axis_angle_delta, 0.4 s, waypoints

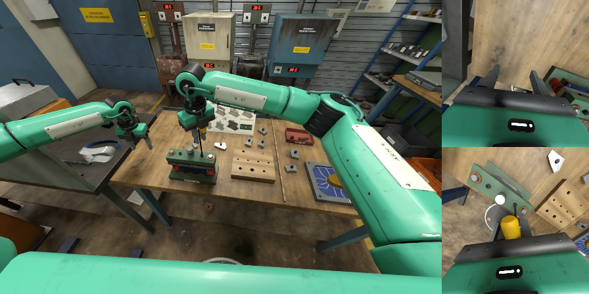R 533 104 239, 0 0 -100, 65 -76 0, 19. L 593 397 115, 0 0 -100, 8 -100 0, 68. Base. Head 3 46. Camera 137 7 607, 69 3 -72, 5 -100 0

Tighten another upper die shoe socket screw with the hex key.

right position: 0.0 0.0 -0.4; rotation: 0.64 0.13 0.76 0.7; gripper: 1.1
base: 0.0 0.0 0.0
head: 0.1 0.0
